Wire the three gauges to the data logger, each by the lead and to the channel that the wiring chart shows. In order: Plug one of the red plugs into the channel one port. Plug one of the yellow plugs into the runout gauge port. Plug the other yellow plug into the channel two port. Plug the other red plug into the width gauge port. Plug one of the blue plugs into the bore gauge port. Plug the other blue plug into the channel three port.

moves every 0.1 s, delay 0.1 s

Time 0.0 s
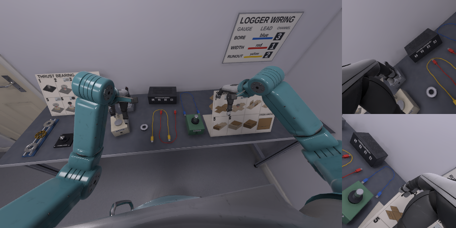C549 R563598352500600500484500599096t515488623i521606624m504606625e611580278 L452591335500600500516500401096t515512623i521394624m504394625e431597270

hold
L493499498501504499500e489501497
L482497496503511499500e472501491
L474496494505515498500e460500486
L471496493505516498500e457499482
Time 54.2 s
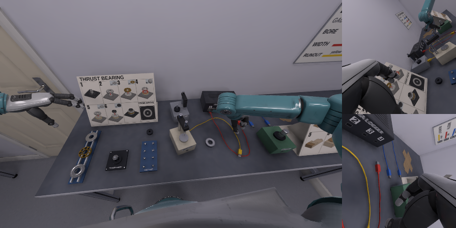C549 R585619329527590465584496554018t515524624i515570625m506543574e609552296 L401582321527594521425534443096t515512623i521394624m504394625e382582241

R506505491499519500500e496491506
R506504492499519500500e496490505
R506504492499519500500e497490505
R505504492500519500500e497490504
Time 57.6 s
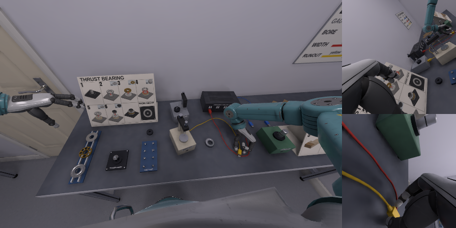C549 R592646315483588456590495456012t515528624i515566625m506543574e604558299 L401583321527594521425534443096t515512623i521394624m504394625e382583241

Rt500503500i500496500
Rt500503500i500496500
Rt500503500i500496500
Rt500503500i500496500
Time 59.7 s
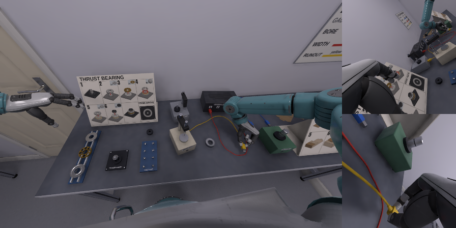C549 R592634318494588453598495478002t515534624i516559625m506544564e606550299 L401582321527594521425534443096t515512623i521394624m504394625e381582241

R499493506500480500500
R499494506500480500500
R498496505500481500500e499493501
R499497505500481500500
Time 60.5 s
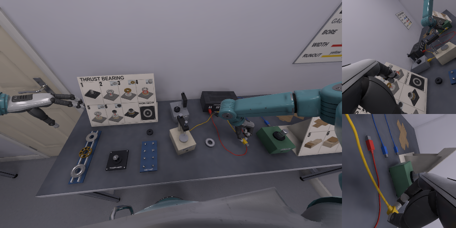C549 R592630323521588458593495537003t515534624i516559625m506545562e606546300 L401583321527594520425534443096t515512623i521394624m504394625e382582241

R499499504500481501500
R499499504500481501500e504494497
R499499504500481500500
R498499504501481500500
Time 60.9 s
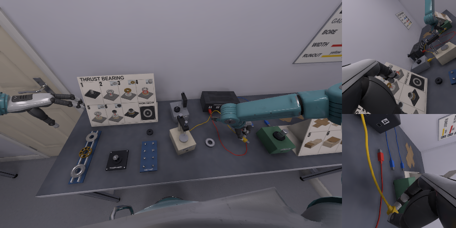C549 R592630325530588464581496559003t515534624i516559625m506545562e608545299 L401583321527594521425534443096t515512623i521394624m504394625e382583241

R499500504500481500500e510502491
R499499504500480500500
R499499504500480500500e514505486
R499499504500481500500
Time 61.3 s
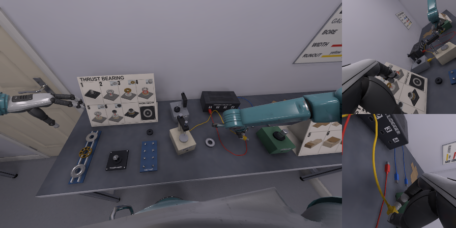C549 R592629327539588474561496579003t515534624i516559625m506545562e611544296 L401583321527594520425534443096t515512623i521394624m504394625e382583241

R500500504500481500500e515506483
R499500504501481501500
R499500504500481501500e515506481
R498500505500481500500
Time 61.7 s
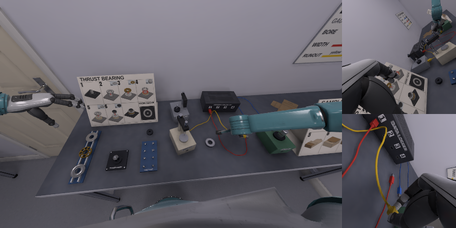C549 R591629329545588486537496593003t515534624i516559625m506545562e617546289 L401583321527594521425534443096t515512623i521394624m504394625e382582241

R498501505500481500500
R498500505501481500500
R498500504500480500500e512501480
R498500505500480500500
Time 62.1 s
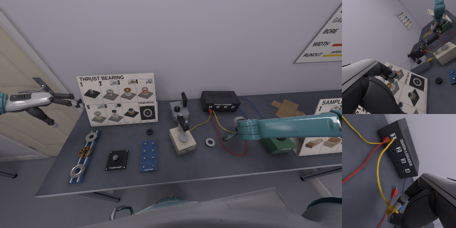C549 R591628332547588501506496600003t515534624i516559625m506545562e623546281 L401582321527594521425534443096t515512623i521394624m504394625e382582241

R499501505500481501500
R499502505500481501500
R499501506500481500500
R498500505501481500500
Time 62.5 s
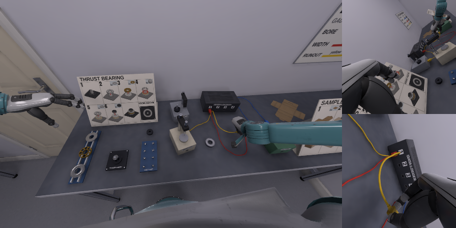C549 R590629335545588514478496598003t515534624i516559625m506545562e627546274 L401582321527594520425534443096t515512623i521394624m504394625e382582241

R498500505500481501500
R499501505500481501500
R499501506500481500500
R498501506500480500500
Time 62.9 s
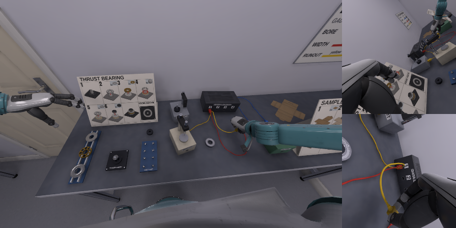C549 R589629337540588524455496589003t515534624i516559625m506545562e629545269 L401582321527594521425534443096t515512623i521394624m504394625e382582241

R498501506500480500500
R499501507500481501500
R498501508500481501500
R497502508500481500500
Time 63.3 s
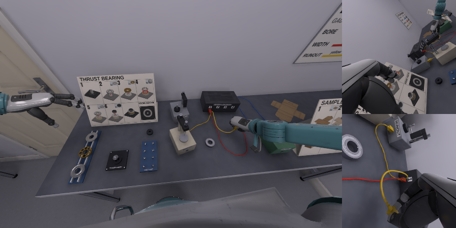C549 R588630341530588535430496571003t515534624i516559625m506545562e631544265 L401582321527594521425534443096t515512623i521394624m504394625e382582241

R495504510500481500500
R494504512499481501500
R494503511499485501500
R495502510500489500500
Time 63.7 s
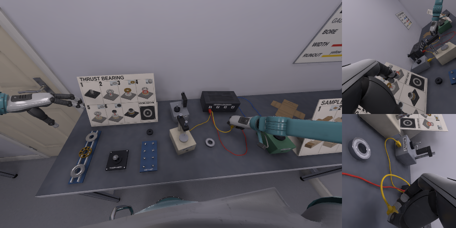C549 R585631345519589541413496549003t515534624i516559625m506545562e629543270 L401582321527594521425534443096t515512623i521394624m504394625e382582241

R496502508500491500500
R497502509500491500500
R496504511499488500500
R493506514498484500500e486499524
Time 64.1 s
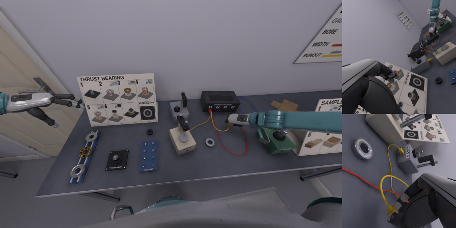C549 R583632349514589544408495538003t515534624i516559625m506545562e626540276 L401582321527594521425534443096t515512623i521394624m504394625e382582241

R492507516497481500500
R492508516498481500500e484511523
R492507518499482501500
R494507518499483500500e483517520
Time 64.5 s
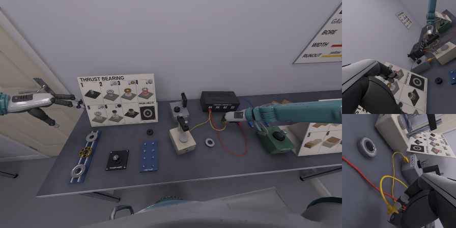C549 R579636356501590543401496511003t515534624i516558625m506545562e618543288 L401583321527594520425534443096t515512623i521394624m504394625e382583241

R495505519499488500500
R496505519e486516514
R497504521
R499506522
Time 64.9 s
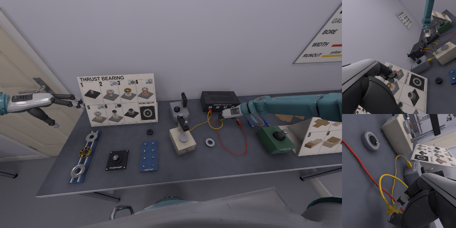C549 R577638364495591542400495497003t515534624i516558625m506545562e611549295 L401583321527594520425534443096t515512623i521394624m504394625e382582241

R499504517
hold
hold
hold
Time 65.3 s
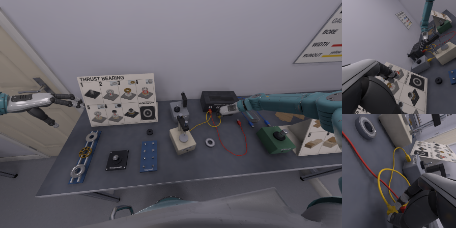C549 R577639369495591542400495497003t515534624i516558625m506545562e608552298 L401583321527594520425534443096t515512623i521394624m504394625e382582241

hold
R500502510
R500504517
R500504513
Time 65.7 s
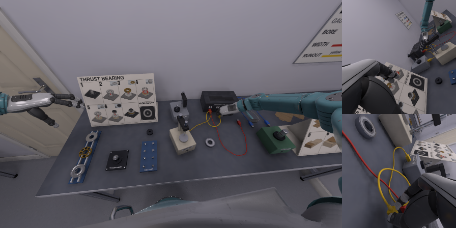C549 R577639372495591542400495497003t515534624i516558625m506545562e604554300 L401583321527594521425534443096t515512623i521394624m504394625e382582241

R500501505
Rt505527488
hold
hold
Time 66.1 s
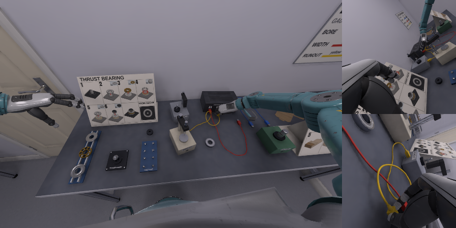C549 R577640374495591542400495497002t515534624i516559625m506545562e603555301 L401583321527594520425534443096t515512623i521394624m504394625e382582241

hold
hold
R500500501
R501500503501500500500
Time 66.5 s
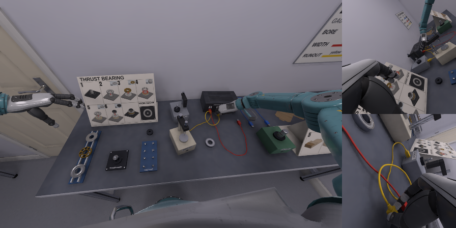C549 R577640374495591542400496497002t517534624i516559625m506545562e603555301 L401583321527594521425534443096t515512623i521394624m504394625e382582241

R501500504502499500500
R502500505503499499500
R501501505503499499500
R501501503
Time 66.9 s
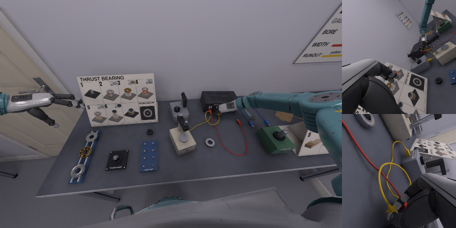C549 R577640376495589545400496496002t517534624i516559625m506545562e602556301 L401583321527594520425534443096t515512623i521394624m504394625e382582241

Rt502527488
hold
hold
R500499500
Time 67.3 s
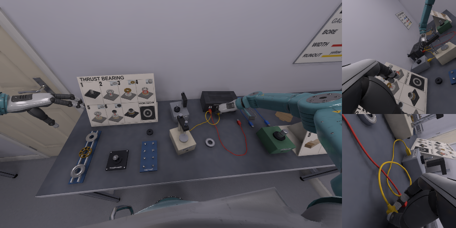C549 R578640377495589546400497496002t517534624i516559625m506545562e602556301 L401583321527594520425534443096t515512623i521394624m504394625e382582241

R499499501
R500499502
R500499504
R500499505
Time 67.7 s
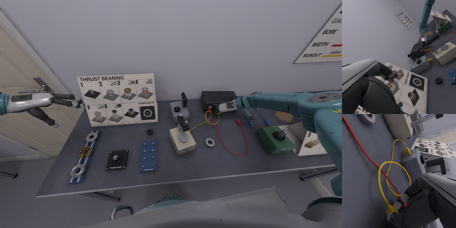C549 R578640377495589546400497496002t516534624i516559625m506545562e601556302 L401583321527594521425534443096t515512623i521394624m504394625e382582241

R500500505
R500500505
R500500506500499500500
R501500507500498500500
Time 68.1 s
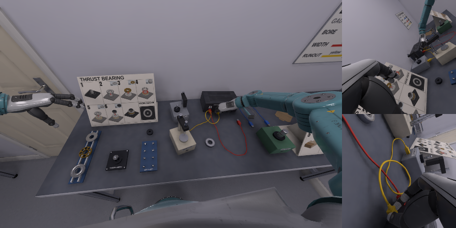C549 R577640379495589545400496496002t517534624i516559625m506545562e599558303 L401583321527594521425534443096t515512623i521394624m504394625e382582241

R501500508501497500500
R502500509
R501500509501498500500
R501500508t500526489
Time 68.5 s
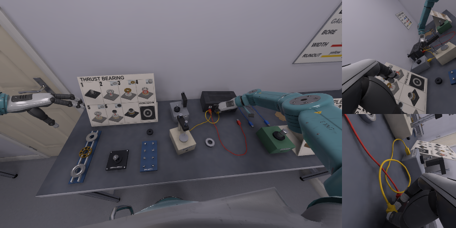C549 R578640380493589545400496492002t518535624i516559625m506545562e593562305 L401583321527594521425534443096t515512623i521394624m504394625e382582242

hold
hold
hold
hold
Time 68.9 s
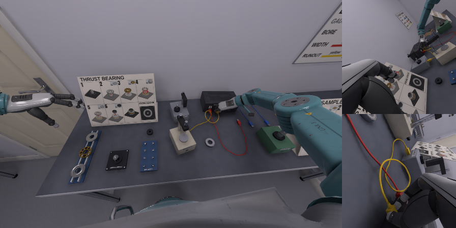C549 R578640381492589545401496490002t519535624i516559625m506545562e592563305 L401583321527594521425534443096t515512623i521394624m504394625e382582242

R501500503t499526489
R501500501
R501500500
R502500500
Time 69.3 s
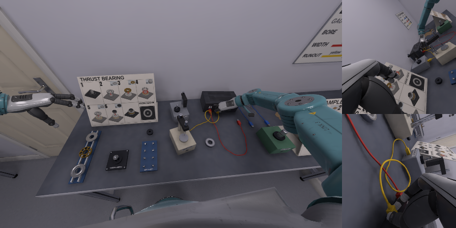C549 R578640380492589545401496491002t518535624i516559625m506545562e594561304 L401583321527594521425534443096t515512623i521394624m504394625e382582241

R501500500
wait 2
Rt499520492i504478491
Rt499507498i501492498
Rt500499500i500501500
Rt500498500i500501500
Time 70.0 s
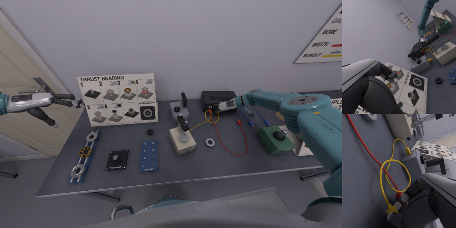C549 R578640380492589545400496491003t517534624i516560625m506545562e595561304 L401583321527594521425534443096t515512623i521394624m504394625e382582241

Rt500498500i500501500
Rt500498500i500501500
Rt500495500i500505499m500500502
Rt499491500i500510499
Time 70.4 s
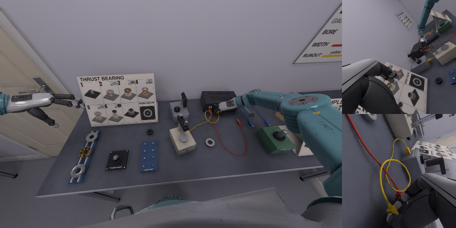C549 R578640380493589546400496491007t517532624i515562626m506545562e595561304 L401583321527594521425534443096t515512623i521394624m504394625e382582241

Rm500500505
Ri500505500m500498508
Rt499498501m500498508
Rm500499506
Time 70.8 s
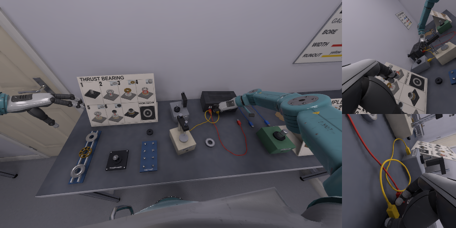C549 R578640380493589546400496491019t516524624i515571625m506544567e595561304 L401583321527594520425534443096t515512623i521394624m504394625e382582241

Rm500500503
Rm500501502
hold
hold
R501492496 L501500488500501500500
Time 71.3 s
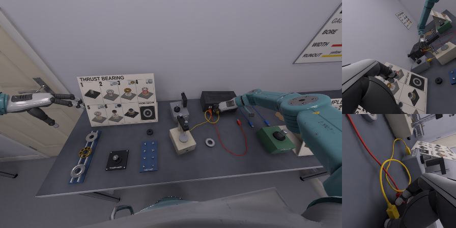C549 R578640380493589545400496491020t515523625i516571625m507544574e595561304 L401583321527594521425534443096t515512623i521394624m504394625e382582241

R501485493 L502499476500503500500
R500481489 L503498469500504500500
R499481488499500500500 L504498468500504500500
R498479487497500500500 L504499470500503500500
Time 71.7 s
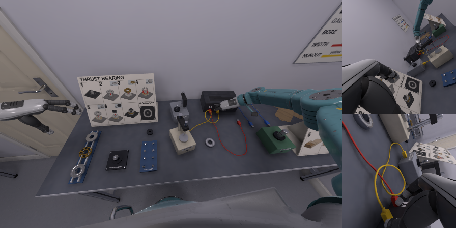C549 R578634377493589546400497491020t515523625i516571625m506544574e602554302 L402582311528594520423534446096t515512623i521394624m504394625e381584235

R498477485494501500500 L504499471499503500500
R496476483491501500500e515480490 L504498471499504500500
R495475482489502500500e514484489 L503498471500504500500
R494474481488502500500 L503498471500504500500
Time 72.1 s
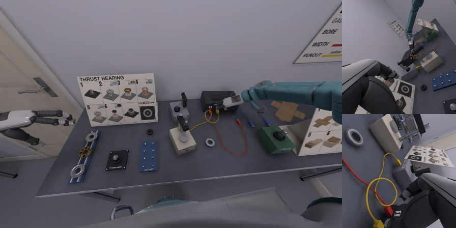C549 R577624370494593537400496493020t515523625i516571625m507544574e609544297 L404581299528594519421534449096t515512623i521394624m504394625e381585226

R494473480488502500500e511485489 L503498471499504500500
R494474478488502500500 L503499471499504500500e502501480
R494476480488502499500e509490490 L503499474500503500500e499496475
R496484487 L501500483500502500500
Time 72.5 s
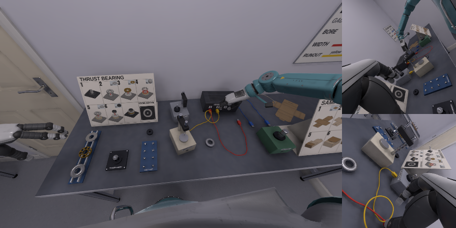C549 R574612360496598520400496497020t515523625i516571625m507544574e615537292 L405580285529594517418534454096t515512623i521394624m504394625e382587215

R499494495497501500500
hold
hold
hold
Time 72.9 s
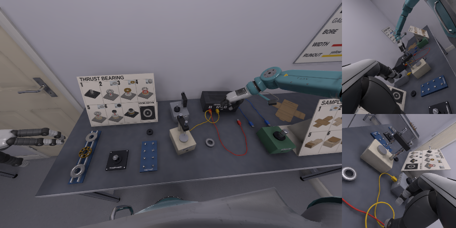C549 R574611358496598517400496498020t515523625i516571625m507544574e616536291 L405581283530594517418534454096t515512623i521394624m504394625e382587213

B500496500
B500484500
B500469500
B500456500
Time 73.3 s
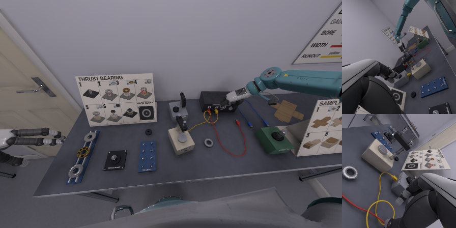C549 R574610358496598517400497498020t515523625i516571625m506544574e616536291 L406581284530594517418534454096t515512623i521394624m504394625e382586213

B499448500
B499446500
B500452501
R499500500 B500463501
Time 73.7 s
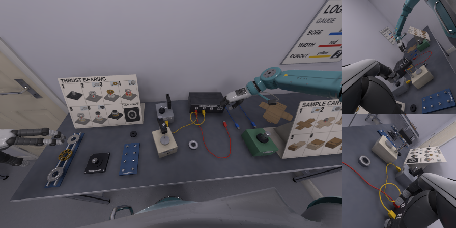C549 R574611358496598517400496498020t515523625i516571625m506544574e615536291 L405580284529594517418534454096t515512623i521394624m504394625e381587213

B500478500
L497501499
hold
hold
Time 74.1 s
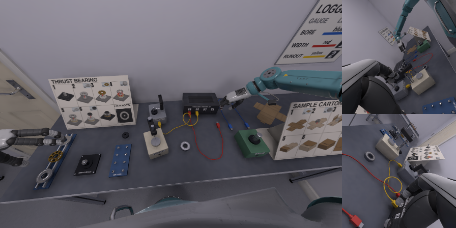C549 R574611358496598517400496498020t515523625i516571625m507544574e616536291 L405580283529594517418534454096t515512623i521394624m504394625e382586213

hold
hold
hold
hold
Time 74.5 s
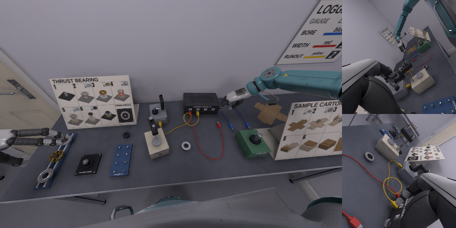C549 R574611358496598517400496498020t515523625i516571625m506544574e616536291 L405580283529594517418534454096t515512623i521394624m504394625e382587213

hold
R500505500e502509499 L500504500e500504500
R500513500e504523497 L500512501e500512501
R500521500e505535497 L500521501e500520501
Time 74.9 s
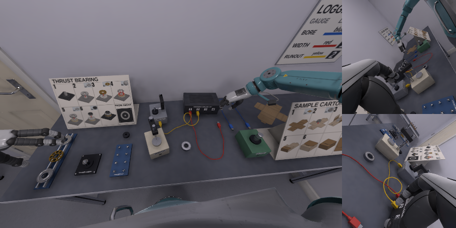C549 R574611358496598517400496498020t515523625i516571625m506544574e617539290 L405581283529594517418534454096t515512623i521394624m504394625e382587213

R500525501e505539497 L500525501e501524500
R501527500e504539497 L500526500e502525500
R501524500e504536497 L500523500e502524501
R500517500e504532496 L500517499e499521502
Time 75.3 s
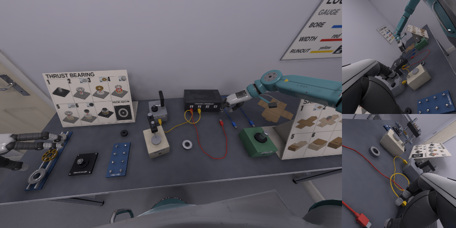C549 R574613355496598517400496498020t515523625i516571625m507544574e619545286 L406582281530594517418534454096t515512623i521394624m504394625e384588210

R500507500e504524496 L500508499
hold
hold
hold
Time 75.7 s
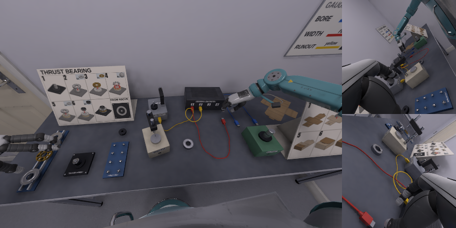C549 R575610354496598517400496498020t515523625i516571625m507544574e620547284 L406580279529594517418534455096t515512623i521394624m504394625e383587210

hold
hold
R501514496
R503528493
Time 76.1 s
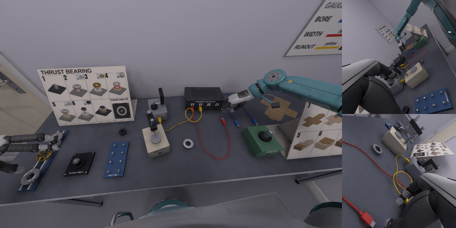C549 R575612354496598517400496498020t515523625i516571625m507544574e620548284 L406580279529594517418534454096t515512623i521394624m504394625e383587210

R504535492
R503534493
R501528495
R500520496
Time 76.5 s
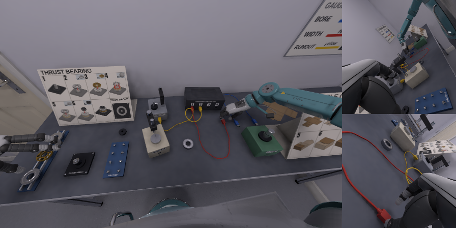C549 R576625351496598517400496498020t515523625i516571625m506544574e620551283 L406580279529594517418534454096t515512623i521394624m504394625e383587209

R500514498
R500511499
R500506500
hold
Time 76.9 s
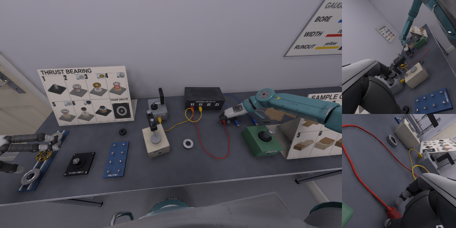C549 R576631350496598517400496498020t515523625i516571625m506544574e619554284 L406580279529594517418534454096t515512623i521394624m504394625e383587209

hold
Rt500504500i500499501
Rt500506500i500497501
Rt500506499i500496500
Rt500506500i500494500
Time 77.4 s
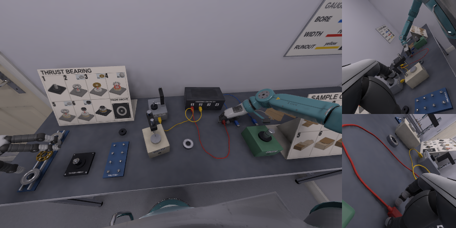C549 R576631350496598517400496498014t515528625i516569626m507544574e619554284 L406580279529594517418534454096t515512623i521394624m504394625e383587209

Rt500505500i500494500
Ri500495500
Rt500505500i500494500
Rt499505500i500494500
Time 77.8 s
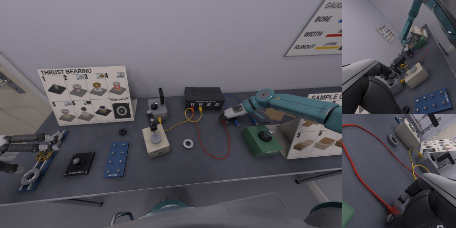C549 R576630350496598517400496498006t516533625i516563626m507544574e619554284 L406580279529594517418534454096t515512623i521394624m504394625e383587209

R500501500t499505500i500494500
Rt500506498i501493498
Rt502517493i503483493m500500497
Rt503527487i505473487
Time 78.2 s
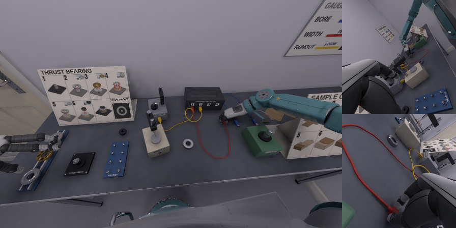C549 R576631350496598517400496498003t515534625i515561626m507544574e619554284 L406580279529594517418534454096t515512623i521394624m504394625e383587210

Rt504529486i506472486m500500497
Rt504530487i505472487m500500497
Rt504529487m500500497
Rm500500497
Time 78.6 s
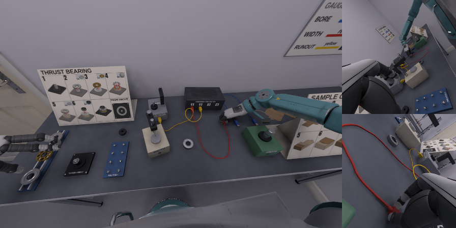C549 R576631350496598517400496498002t515535624i516560625m507544570e619555284 L406580279529594517418534454096t515512623i521394624m504394625e383587210

Rm500500497
hold
R500497500m500500497
R500492499
R499487499m500500497
